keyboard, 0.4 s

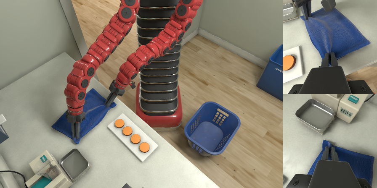R -366 916 409, -16 85 -49, -95 0 30, 7. L -226 916 593, -56 77 -30, -47 0 88, 6. Camera 1846, -4 81 58, 100 5 0

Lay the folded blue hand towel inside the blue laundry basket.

R> r9 k1 x2 L> d1 r9 s1 j1 x1
